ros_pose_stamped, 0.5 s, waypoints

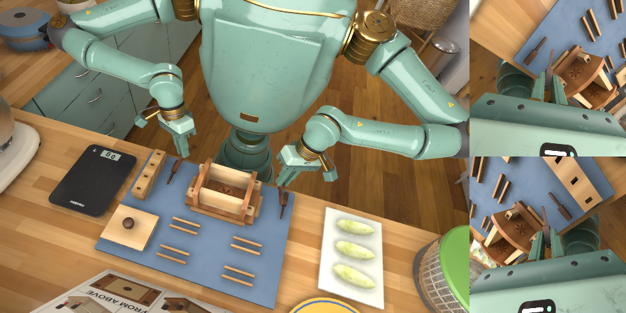R 332 -147 114, 21 23 -95, -49 -81 -31, 13. L 332 148 114, 22 -22 -95, 49 -82 30, 13. Base. Camera 755 74 758, -58 -9 -81, -28 96 9
right_pose: {position: {x: 0.3320, y: -0.1466, z: 0.1140}, orientation: {x: -0.950, y: 0.269, z: -0.072, w: 0.142}}
right_gripper: {position: 0.0129}
left_pose: {position: {x: 0.3316, y: 0.1485, z: 0.1135}, orientation: {x: 0.951, y: 0.267, z: 0.076, w: 0.137}}
left_gripper: {position: 0.0129}
base: {forward: 0.0000, left: 0.0000, turn_left: 0.000}

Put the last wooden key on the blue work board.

right_pose: {position: {x: 0.3305, y: -0.1462, z: 0.0875}, orientation: {x: -0.969, y: 0.117, z: -0.207, w: 0.061}}
right_gripper: {position: 0.0000}
left_pose: {position: {x: 0.3299, y: 0.1479, z: 0.0870}, orientation: {x: 0.969, y: 0.116, z: 0.209, w: 0.058}}
left_gripper: {position: 0.0000}
base: {forward: 0.0002, left: -0.0002, turn_left: 0.000}
